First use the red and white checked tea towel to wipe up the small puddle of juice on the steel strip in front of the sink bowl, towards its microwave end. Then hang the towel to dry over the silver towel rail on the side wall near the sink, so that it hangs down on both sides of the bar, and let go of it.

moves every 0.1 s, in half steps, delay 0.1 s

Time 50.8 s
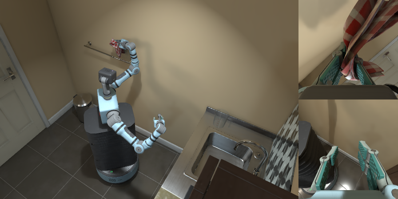C545 R521871560494551586600502505048e486886499 L425785723433523571465574443006e468831679

hold
hold
hold
hold
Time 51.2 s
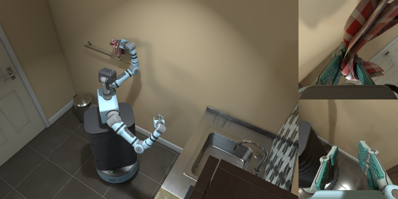C545 R522871560494551586600502505048e486886499 L425785723433523571465574443006e468831679

hold
hold
hold
hold
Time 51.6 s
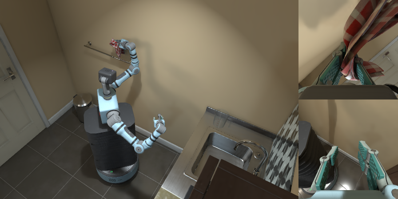C545 R521871560494551586600502505048e486886499 L425785723433523571465574443006e468831679

hold
hold
hold
hold
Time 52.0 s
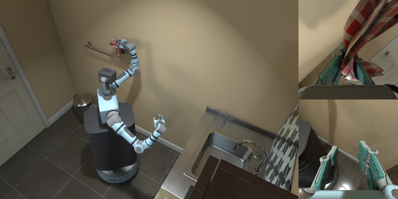C545 R521871560494551586600502505048e486886499 L425785723433523571465574443006e468831679

hold
L502504510513498494500
L507508521525496488500
L510510526530496484500
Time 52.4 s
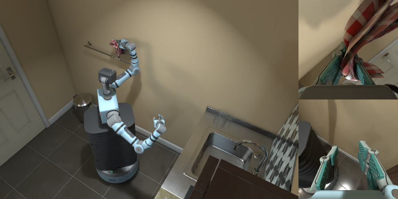C545 R521871560494551586600502505048e486886499 L426786725433520572469580449006e468834681

L510510526530496484500
L509508524532496483500
L508508523530496484500
L506504513517498490500
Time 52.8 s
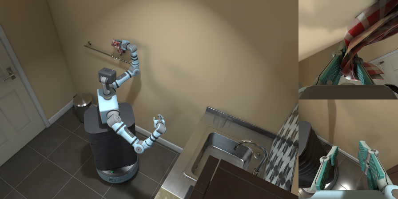C545 R522871560494551586600502505048e486886499 L428787729433512573479591465006e467840684

L503502505507500497500
hold
hold
L499498498
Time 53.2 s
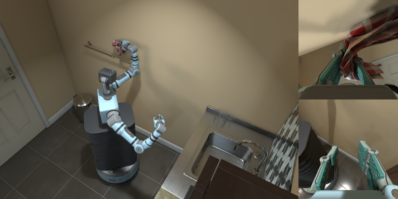C545 R521871560494551586600502505048e486886499 L428788731433510573482594471006e466842686

hold
hold
hold
hold
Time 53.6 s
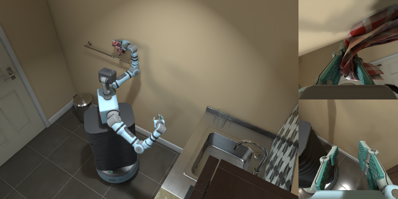C545 R521871560494551586600502505048e486886499 L428788731433510573482594470006e467842686

hold
hold
hold
R500508500e500508500 L500508500e500508500
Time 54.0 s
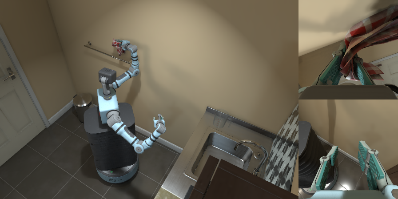C545 R521871560494551586600502505048e486886499 L428788731433510573482594470006e467842686

R500522500e500522500 L500522500e500522500
R500538500e499538498 L500536500e500538500
R500548500e496546497 L500548500e499548503
R500550500e496546497 L500552500e499552503
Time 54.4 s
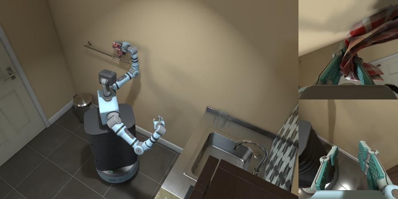C545 R522877560494551586600502505048e485890499 L428794731433510573482594470006e466847686

R500546500e497544499 L500546500e501546502
R500540500e500540500 L500540500e500540500
R499538498e500540500 L499538498e500538500
R499540498e500540500 L499540498e500538500
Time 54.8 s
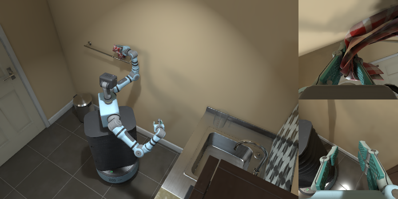C545 R522887560494551586600502506048e485900499 L429804731433510573482594470006e466857686

R500540500e500542500 L500540500e500538500
R500540500e500542500 L500540500e500540500
R500538500e500540500 L498538501e500538500
R500540500e500540500 L497540499e500540500
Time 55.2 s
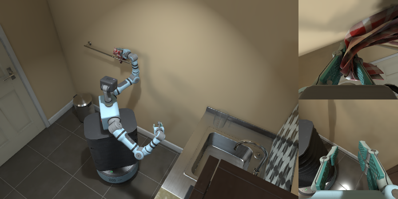C545 R522896560494551586600502505048e485908499 L429812731433510573482594470006e466865686

R498534501e503538501 L499534498e501534497
R498522501e506530504 L500522500e502520495
hold
hold
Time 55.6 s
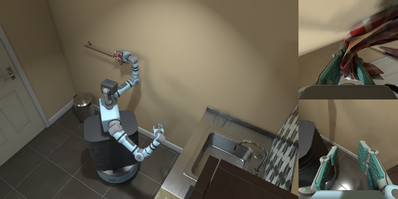C545 R521902560495551586600502505048e485916499 L428818731433511573482594470006e466872686

hold
hold
L500500500
hold
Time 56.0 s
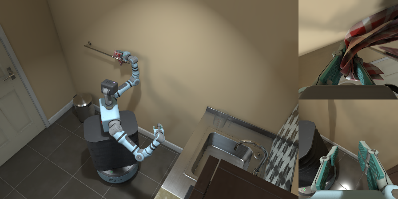C545 R521901560494551586600502505048e486916499 L428818731433510573482594470006e466872686

hold
hold
L498500496502502499500
L487504477511506490500
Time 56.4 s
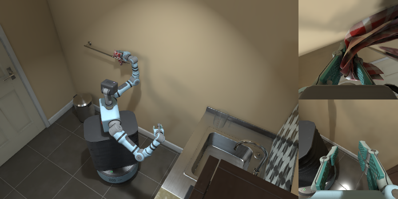C545 R521901560494551586600502505048e486916499 L428818731433510573482594470006e466872686

L479508459521510484500
L476516454526510481500
L478524457528508480500
L481530465528504480500
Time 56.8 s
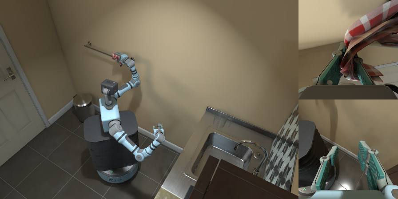C545 R521901560494551586600502506048e486916499 L425820723440505580490599486006e469875683

L486534471528502480500
L490536478530500479500
L492536482530498479500
L493536486529498478500
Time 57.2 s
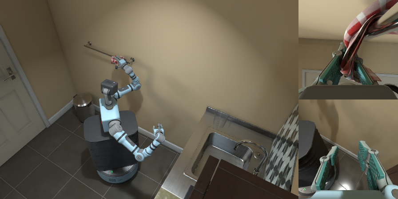C545 R521901560494551586600502506048e486916499 L422827717442495581504600508006e470885683

L496536491529496478500
L497536495529496478500
R500500500 L501534497529494478500
L503530501527494478500
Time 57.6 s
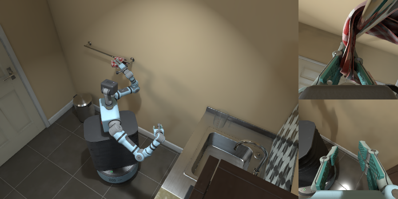C545 R521901560494551586600502505048e485916499 L421835715439486578518593530006e466898686

L504530503527494478500
L504528505527494477500
L505526506527494477500
L506522508527494477500
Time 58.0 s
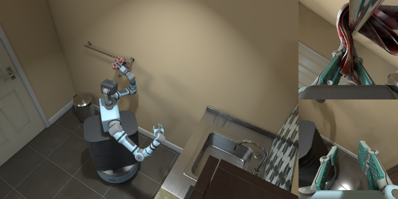C545 R521901560494551586600502505048e486916499 L422841716433481572530581550006e459909690

L503518507526496479500
L503512505517498485500
hold
hold
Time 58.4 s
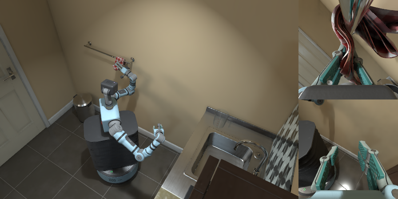C545 R521901560494551586600502505048e485916499 L423844717429478567538568563006e452914693

L500500500497502499500
hold
hold
hold
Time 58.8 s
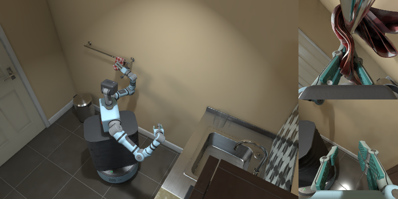C545 R521901560494551586600502505048e485916499 L423844717429479567538569562006e453914693

hold
L498490501489502510500
L499482503478506519500
L499478503473508523500
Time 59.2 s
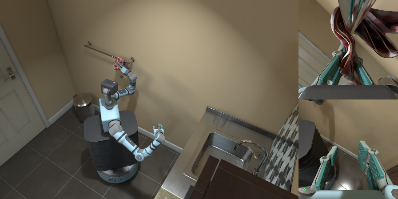C545 R521901560494551586600502505048e485916499 L423843717431480569536574557006e453913693

L499478503473506523500
L501480502475506523500
L501482502476506520500
L501488502486504513500
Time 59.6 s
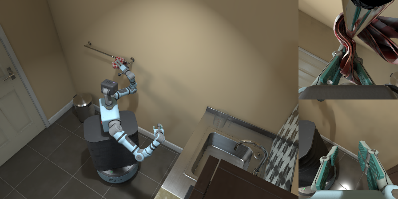C545 R521901560494551586600502505048e486916499 L423839718438483576525588540006e459907691

hold
hold
L499502503500500500500
hold
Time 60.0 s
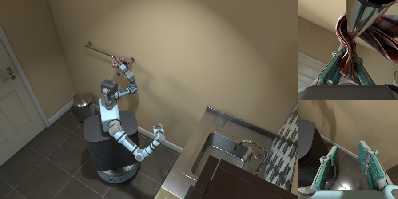C545 R521901560494551586600502505048e485916499 L423838718439484578522591536006e461905690

L501500502
hold
hold
hold
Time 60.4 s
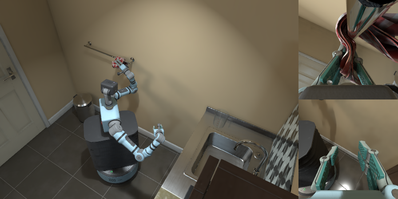C545 R521901560494551586600502505048e485916499 L423838718439484578522591536006e460905690

hold
hold
hold
hold
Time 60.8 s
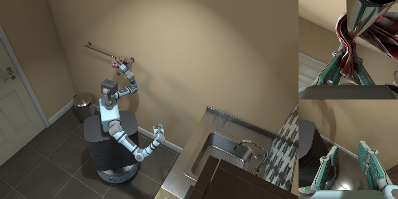C545 R521901560494551586600502505048e485916499 L423838718439484578522591536006e460905690

hold
hold
hold
hold
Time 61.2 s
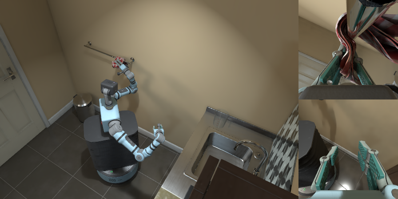C545 R521901560494551586600502505048e485916499 L423838718439484578522591536006e460905690

hold
hold
hold
hold
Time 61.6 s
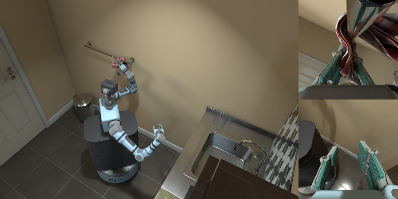C545 R521901560494551586600502505048e485916499 L423838718439484578522591536006e460905690

hold
L501502502500500500524
L501504502498500501540
L501506502498500501540
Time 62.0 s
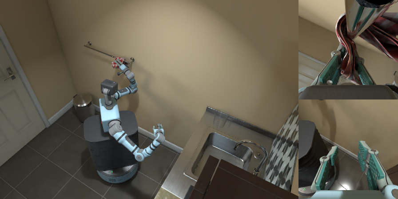C545 R521901560494551586600502505048e485916499 L423838718439484578522591536015e460905690

L500506500500500500540
L499504498500500500539
L499504498
L500504500
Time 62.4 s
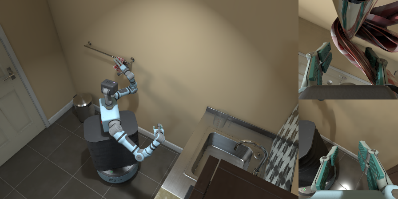C545 R521901560494551586600502505048e485916499 L423839718439484578522591536080e460906690

L500504500
hold
hold
hold
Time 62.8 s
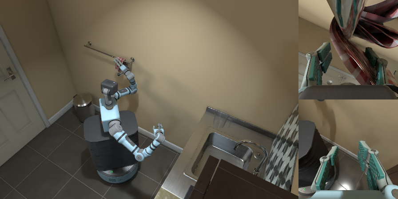C545 R521901560494551586600502505048e485916499 L423840718439484578522591536080e460906690

hold
L500500500
hold
hold
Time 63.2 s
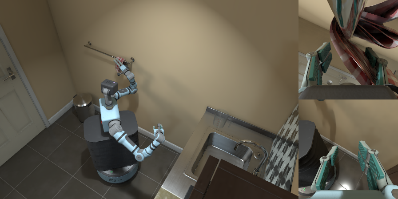C545 R521901560494551586600502505048e485916499 L423840718439484578522591535080e460906690

hold
hold
hold
hold
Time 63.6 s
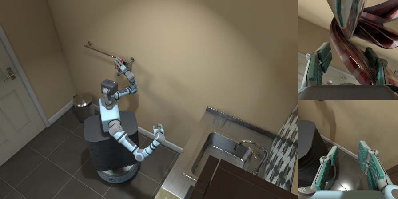C545 R521901560494551586600502505048e485916499 L423840718439484578522591535080e460906690

hold
hold
hold
hold
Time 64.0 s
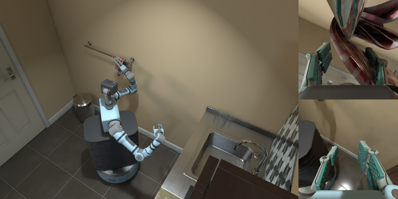C545 R521901560494551586600502505048e485916499 L423840718439484578522591535080e460906690

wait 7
L500500500502500499482
L500500500503500496500
L497502499506500495461
L497502499510500493500
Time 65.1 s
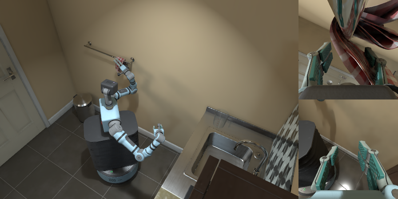C545 R521901560494551586600502505048e485916499 L423840718439484578523590536071e459907690

L497504499514500491465
L498506496517500490500
L498508496517500490467
L496508497515500491500
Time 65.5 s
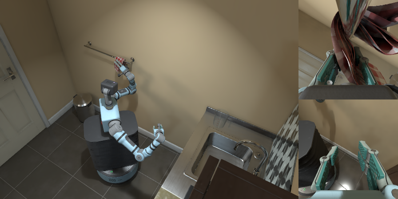C545 R521901560494551586600502505048e485916499 L423841717438480576528585545018e457910691

L496508497514500491500
L499506498510500493500
L499504498506498495500
hold
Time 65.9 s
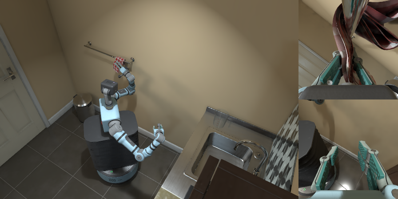C545 R521901560494551586600502505048e485916499 L422842717437476574533578553005e453913693

L500498500498500501500
L501490502488502508500
L502482504480502514500
L502478504475502516500
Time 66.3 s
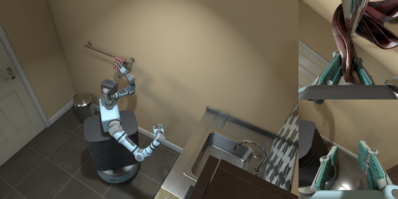C545 R521901560494551586600502505048e485916499 L423842717437477574532580552005e454912692

L502478504475502518500
L503478505475504518500
L505480506475504518500
L505478506475504518500
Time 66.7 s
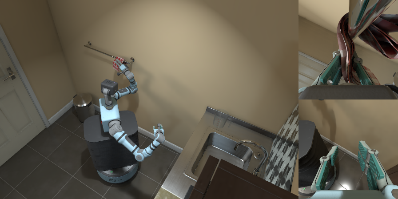C545 R521901560494551586600502505048e486916499 L423837718440484579522591535005e461904690

L504478505477504517500
L503478505477504517500
L503480505478502515500
L502488504487502510500
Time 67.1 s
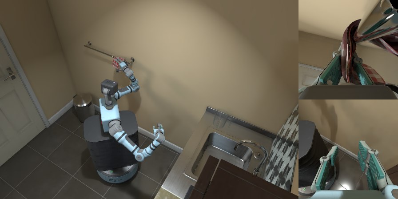C545 R521901560494551586600502505048e485916499 L424833719444492582511598517005e466895686

L500496500495502504500
hold
hold
hold
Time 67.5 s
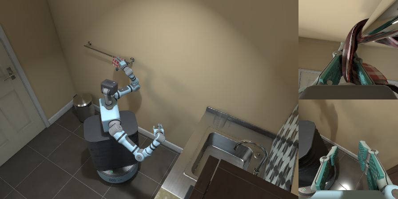C545 R521901560494551586600502505048e485916499 L424831719445494583507599511005e467891686

hold
hold
hold
hold
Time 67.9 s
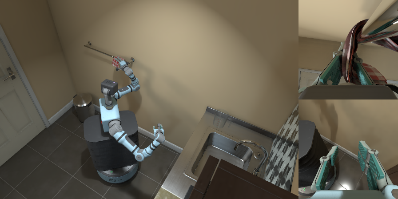C545 R521901560494551586600502505048e485916499 L424831719445494583507599512005e467892686

hold
hold
hold
hold
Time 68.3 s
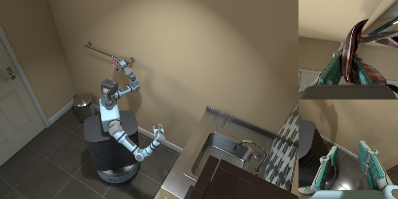C545 R521901560494551586600502505048e485916499 L424831719445494583507599512005e467892686

hold
hold
hold
hold
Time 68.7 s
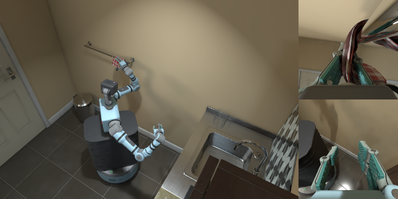C545 R521901560494551586600502505048e485916499 L424831719445494583507599512005e467892686

hold
hold
hold
hold
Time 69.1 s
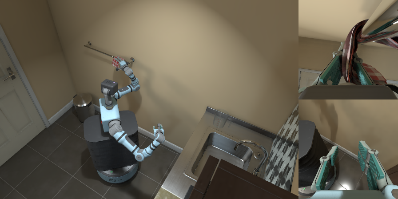C545 R521901560494551586600502505048e485916499 L424831719445494583507599512005e467892686

hold
hold
hold
hold
hold
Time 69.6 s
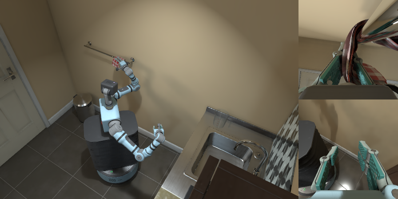C545 R521901560494551586600502505048e485916499 L424831719445494583507599512005e467892686

hold
hold
L501492497502500499521
L503482492504500498540
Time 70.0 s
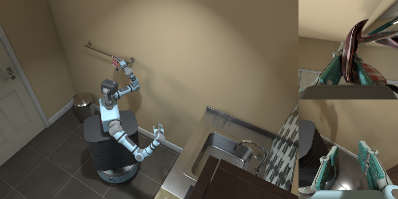C545 R521901560494551586600502505048e485916499 L424831719445494583507599512005e467892686

L500480491505500497539
L494482492506500495540
L491486495510500493528
L492492497513500494520
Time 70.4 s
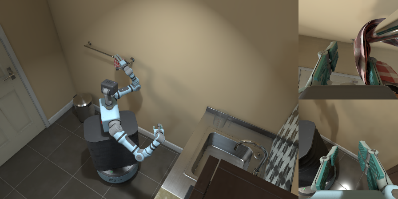C545 R522902560494551586600502505048e486916499 L424828718445493583510598515060e469889683

L492498497514500493500
L492504497515500491500
L495512498517498490500
L497520499519498489500
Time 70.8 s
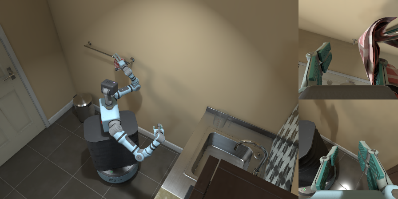C545 R521901560494551586600502505048e485916499 L422827717444488582515596525080e468890684

L498522501520500486500
L501520502520500486500
L502518504516500488500
L503516505515500489500
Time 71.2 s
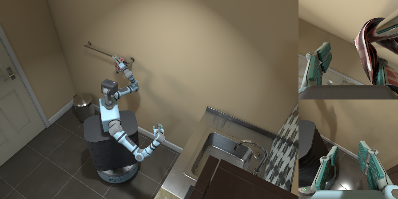C545 R521901560494551586600502505048e485916499 L422831717443480580524589539080e463899689

L503514507513500490500
L503512507512500492500
L503510505510500493500
L503508505506500495500
